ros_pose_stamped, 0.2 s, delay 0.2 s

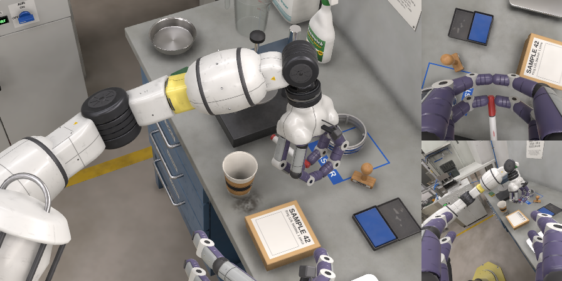R 534 -99 420, 31 82 -48, 81 -49 -32, 202, tips 29 -117 235, 29 116 235, -29 116 235, -29 -116 235. L 926 173 66, 2 -32 -95, -100 -7 0, 0, tips 29 12 209, 29 -8 209, -29 -20 209, -29 19 209. Camera 162 -523 1519, 33 51 -80, 84 -54 0
right_pose: {position: {x: 0.5339, y: -0.0986, z: 0.4205}, orientation: {x: -0.786, y: -0.353, z: -0.357, w: 0.361}}
right_gripper: {position: 0.2017}
right_thumb: {thumb_x: 0.0295, thumb_y: -0.1166, thumb_z: 0.2346}
right_index: {index_x: 0.0295, index_y: 0.1164, index_z: 0.2347}
right_middle: {middle_x: -0.0295, middle_y: 0.1164, middle_z: 0.2347}
right_ring: {ring_x: -0.0295, ring_y: -0.1164, ring_z: 0.2347}
left_pose: {position: {x: 0.9265, y: 0.1732, z: 0.0664}, orientation: {x: 0.723, y: -0.672, z: 0.118, w: 0.111}}
left_gripper: {position: 0.0000}
left_thumb: {thumb_x: 0.0295, thumb_y: 0.0115, thumb_z: 0.2092}
left_index: {index_x: 0.0295, index_y: -0.0084, index_z: 0.2093}
left_middle: {middle_x: -0.0295, middle_y: -0.0197, middle_z: 0.2093}
left_ring: {ring_x: -0.0295, ring_y: 0.0195, ring_z: 0.2091}

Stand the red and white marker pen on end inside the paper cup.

right_pose: {position: {x: 0.5343, y: -0.0989, z: 0.4202}, orientation: {x: -0.786, y: -0.353, z: -0.357, w: 0.361}}
left_pose: {position: {x: 0.9260, y: 0.1734, z: 0.0693}, orientation: {x: 0.725, y: -0.668, z: 0.123, w: 0.115}}
left_gripper: {position: 0.0003}
left_thumb: {thumb_x: 0.0295, thumb_y: 0.0052, thumb_z: 0.2054}
left_index: {index_x: 0.0295, index_y: 0.0029, index_z: 0.2027}
left_middle: {middle_x: -0.0295, middle_y: -0.0084, middle_z: 0.2037}
left_ring: {ring_x: -0.0295, ring_y: 0.0082, ring_z: 0.2038}
